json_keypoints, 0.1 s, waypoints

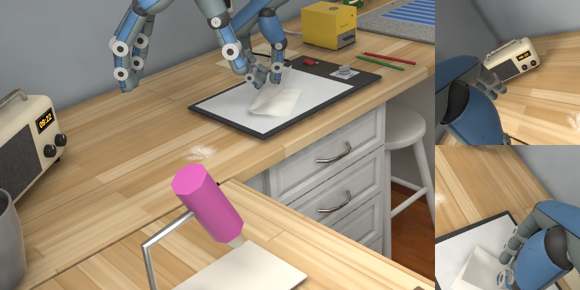R 671 -277 839, -17 5 -98, 95 -24 -18, 13, tips 26 55 198, 37 94 200, 7 95 199, -22 95 194. L 792 80 1011, 0 0 -100, -100 0 0, 154, tips 27 17 196, 37 -167 198, 7 -168 200, -22 -169 194. Camera 619 1021 1368, 13 -87 -47, -99 -8 -11
{"right": {"points": [691.2, -282.9, 956.8, 654.7, -273.1, 841.7, 686.6, -281.2, 835.7], "thumb": [26.2, 55.2, 197.7], "index": [37.1, 94.4, 199.9], "middle": [7.0, 94.6, 199.3], "ring": [-22.3, 95.1, 193.9]}, "left": {"points": [792.5, 80.0, 1130.9, 705.4, 80.1, 1011.2, 879.0, 79.9, 1010.6], "thumb": [26.5, 17.4, 196.4], "index": [37.1, -167.2, 198.4], "middle": [7.0, -167.8, 199.5], "ring": [-22.0, -168.6, 193.6]}}

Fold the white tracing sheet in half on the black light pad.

{"right": {"points": [677.9, -277.5, 939.9, 649.2, -269.1, 822.5, 681.3, -277.8, 818.8], "thumb": [26.3, 55.8, 197.7], "index": [37.1, 94.5, 199.8], "middle": [7.0, 94.0, 199.4], "ring": [-22.2, 94.3, 193.8]}, "left": {"points": [791.8, 80.2, 1131.0, 704.9, 80.2, 1011.1, 878.5, 80.2, 1010.9], "index": [37.1, -167.1, 198.5]}}
